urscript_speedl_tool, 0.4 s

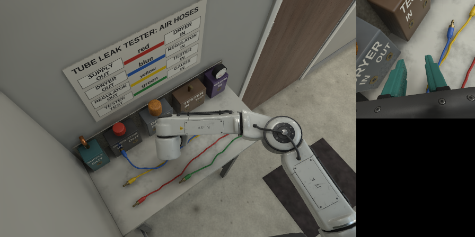R -1 936 422, 16 76 63, 97 1 -26, 34. Camera 1041, -1 90 45, 100 1 0

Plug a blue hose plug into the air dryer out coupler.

speedl(in_tool([0.092, 0.130, 0.111, -0.37, 0.00, 0.44]), a=5)
rq_move(162)
